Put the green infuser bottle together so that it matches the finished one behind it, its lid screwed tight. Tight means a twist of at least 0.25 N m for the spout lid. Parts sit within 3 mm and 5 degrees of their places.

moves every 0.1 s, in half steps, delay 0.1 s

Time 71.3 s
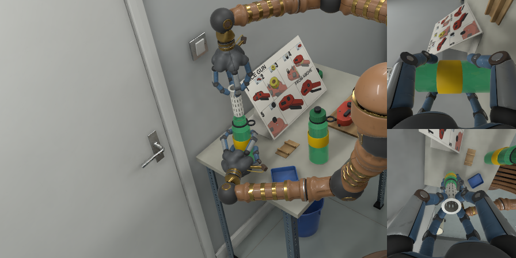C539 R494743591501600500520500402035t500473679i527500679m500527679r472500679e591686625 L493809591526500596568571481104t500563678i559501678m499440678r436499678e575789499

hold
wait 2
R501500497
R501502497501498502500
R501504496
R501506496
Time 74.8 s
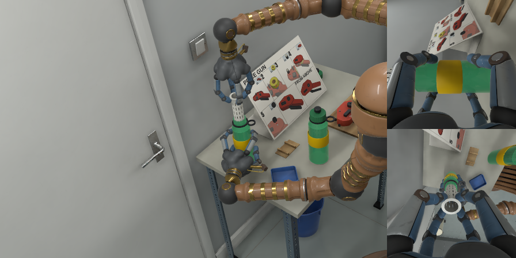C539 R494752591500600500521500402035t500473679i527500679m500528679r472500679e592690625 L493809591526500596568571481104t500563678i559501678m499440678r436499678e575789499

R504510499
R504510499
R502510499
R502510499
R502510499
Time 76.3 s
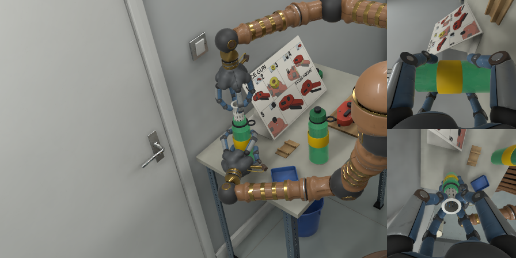C539 R494762591500600500521500402035t500473679i527500679m500528679r472500679e592695625 L493809591526500596568571481104t500563678i559501678m499440678r436499678e575788499

R502508499
R504510499
R504510499
R503510497
R503510497
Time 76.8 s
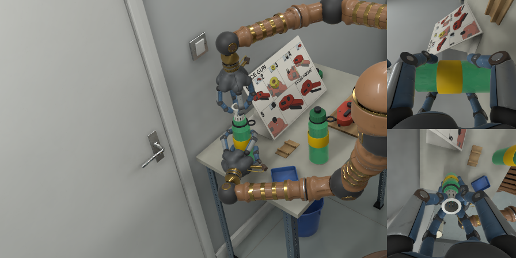C539 R494765591500600500521500402035t500473679i527500679m500528679r472500679e593697625 L493809591526500596568571481104t500563678i559501678m499440678r436499678e575788499

R503510497t500504499i493499497r505501498
R502510499
R502510499
R501508497
R501508497
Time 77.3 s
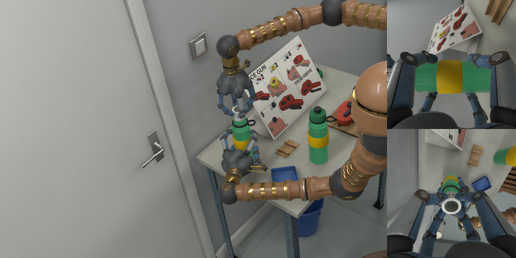C539 R494769591500600500521500402035t500473679i527499679m500528679r472500679e593699625 L493809591526500596568571481104t500563678i559501678m499440678r436499678e575788499

R502508499
R502510499e497502497
R501510497
R501510497
R501512497
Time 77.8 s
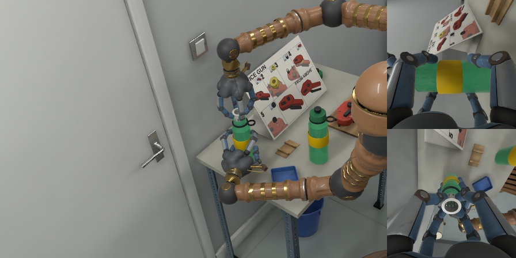C539 R494772591500600500521500402035t500473679i527499679m500528679r472500679e593700625 L493809591526500596568571481104t500563678i559501678m499440678r436499678e575788499

R501510497
R501508497
R502506499
hold
hold
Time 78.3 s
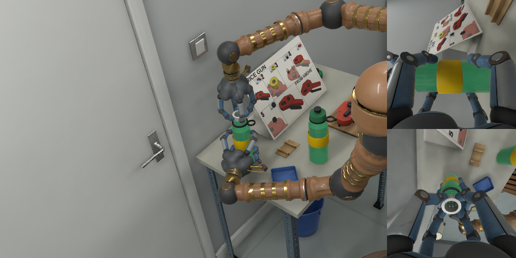C539 R493774591500600500521500402035t500473679i526500679m500528679r472500679e592702625 L493809591526500596568571481104t500563678i559501678m499440678r436499678e575788499

Rt500505498i493500497m500493497r506499498
Rt500502499i496500499m500497499r503500499
Rt500499500i501500500m500501500r500501500
Rr499500500
Rt500498500i502500500m500502500r498500500
Rt500498500i502500500m500502500r498500500
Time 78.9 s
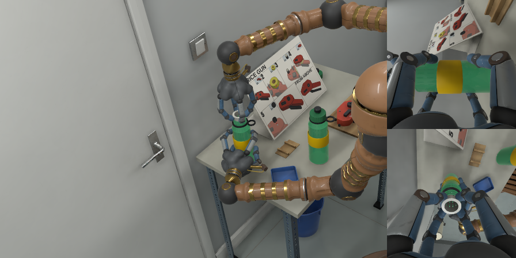C539 R493774591500600500521500402037t500472679i528500679m500529680r471500679e592702625 L493809591526500596568571481104t500563678i559501678m499440678r436499678e575788499

Rt500496500i504500500m500503500r497500500
Rt500493500i509500500m500505500r494500500
Rt500495500
Ri504500500
Rt500501500i499500500r501500500 Lt500487498i483501497m499517497r518498497
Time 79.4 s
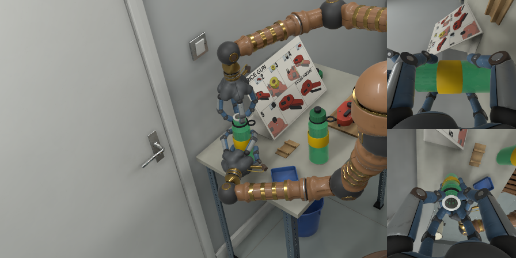C539 R493774591500600500521500402049t500465679i535500679m500534680r465500679e593702625 L493809591526500596568571481100t500561678i557499678m500442678r439501678e575788499

Rt500495500i504500500m500505500r496500500
Rt500490500i510500500m500511500r490500500
Rt500490500 Lm503515497r516503497
Li485497496r516505497
hold
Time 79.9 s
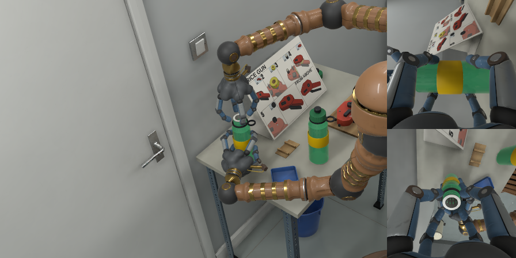C539 R493775591500600500521500402066t500457679i543500679m500543680r457500679e593702625 L493808591526500596568571481096t500560678i555502678m497445678r441497678e575788499

Lm505514497r515506497
hold
Li486495497r515507497
hold
Rm500500499 Lm506514497r516508497
hold
Li485494496m507514497r515509497
hold
R503490497
R506478498
R510464503t500498499i501500499m500502500r499500499 Li485493496m508514497r515510497
